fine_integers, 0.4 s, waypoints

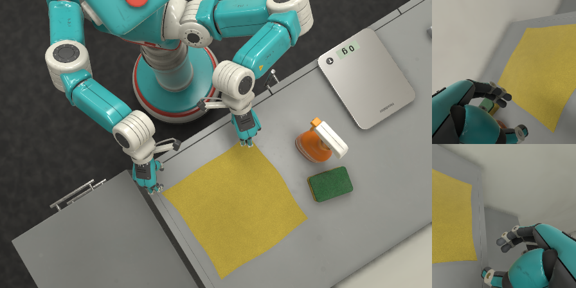R 417 152 132, -1 23 -97, 100 8 1, 26, tips 10 14 82, 15 50 82, 4 50 82, -7 26 43, -14 26 39. L 282 302 148, 2 1 -100, -82 -57 -2, 30, tips 10 -12 82, 16 -52 83, 4 -51 83, -7 -26 43, -14 -25 39. Camera 387 272 1008, -8 -2 -100, -22 97 0
41657,15159,13171,-20097,-21832,-2449,2637,999,1387,8186,1532,5049,8229,416,4978,8226,-668,2626,4304,-1436,2571,3883,28231,30167,14848,-27681,14483,-139,2970,998,-1188,8209,1571,-5160,8299,417,-5136,8261,-690,-2619,4310,-1438,-2537,3893

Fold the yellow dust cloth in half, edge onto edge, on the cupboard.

44324,18018,4736,-19389,-21697,-3277,3254,1000,955,8180,1613,5230,8258,415,5208,8288,-649,2630,4417,-1436,2570,3981,30413,31536,4754,-29002,11378,-143,3171,1002,-959,8215,1534,-5118,8291,418,-5078,8231,-695,-2627,4282,-1398,-2577,3941
